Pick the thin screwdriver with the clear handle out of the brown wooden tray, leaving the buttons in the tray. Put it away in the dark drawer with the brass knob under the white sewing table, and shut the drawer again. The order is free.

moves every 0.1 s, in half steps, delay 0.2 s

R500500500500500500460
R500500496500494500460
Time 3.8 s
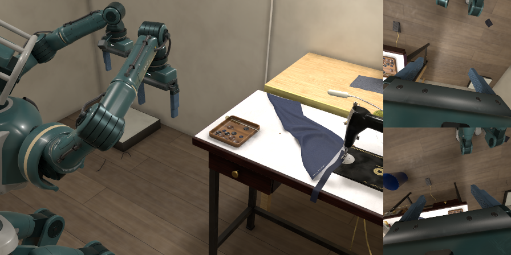C533 R477668525500600500421500561110e452640459 L438684613500600500421500561110e371662620

R497500490502484498460
R496502482506470495460e496516476
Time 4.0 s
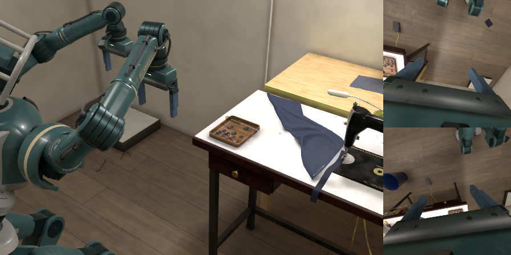C533 R477668525500600500421500561101e452640459 L438684613500600500421500561110e371662620

R496502474505454494460e489520467
R493504470505440492466e479520462
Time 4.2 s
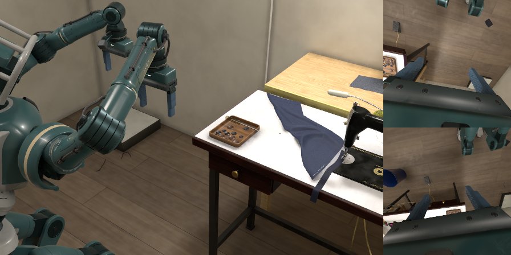C533 R477668523502600502414500551078e452642456 L438684613500600500421500561110e371662620

R493508468507432489500e476524456
R495510468507428485500e472526454
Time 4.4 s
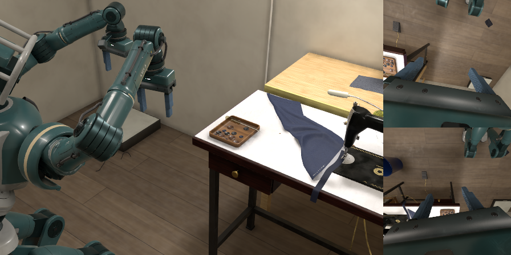C533 R476668519504600505405503530060e450644452 L438684613500600500421500561110e371662620

R499512470505426484500e476530458
R502516474505426484500e481534462
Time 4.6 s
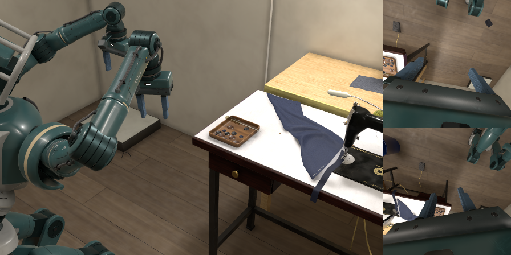C533 R475670516508599510400507503044e447648447 L438684613500600500421500561110e371662620

R504522478502426482500e485536465
R509526483502426480500e493544468
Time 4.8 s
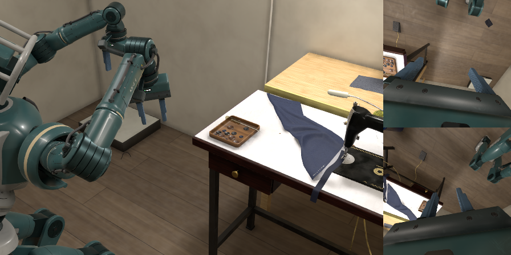C533 R475671513510599513402512482044e446649445 L438684613500600500421500561110e371662620

R513528489502428478500e500550472
R518534494502430476500
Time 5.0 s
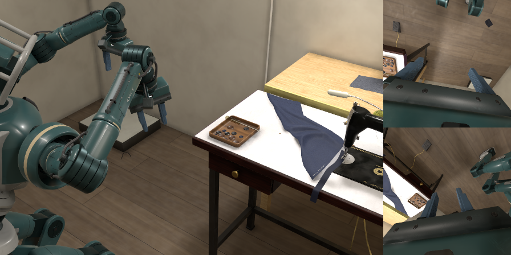C533 R476674510514597519417522449044e444656439 L438684613500600500421500561110e371662620

R520542500500430472500e525572484
R527550508497430470500
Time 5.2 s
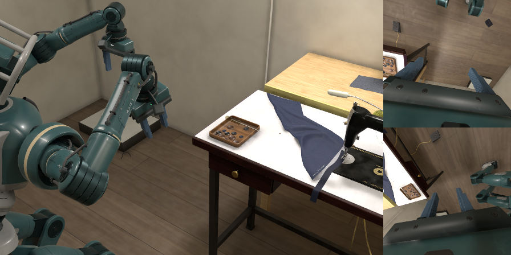C533 R478677510516596523430527434044e445659437 L438684613500600500421500561110e371662620

R532554517497432468500
R540564527495434468500
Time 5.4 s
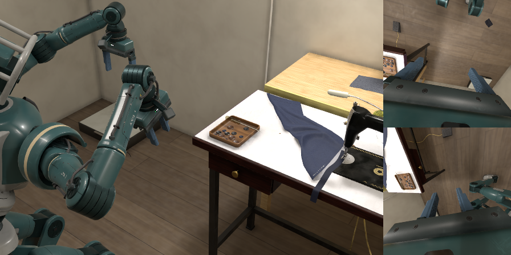C533 R481684510521594529460535415044e448672435 L438684613500600500421500561110e371662620

R547574536495436464500
R554580548495440464500
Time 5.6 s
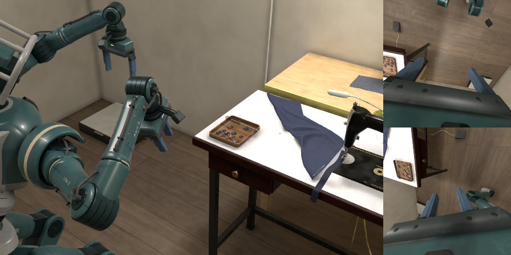C533 R484689512523592532481537409044e449675434 L438684613500600500421500561110e371662620

R561586555495446464500
R564590563493452464500
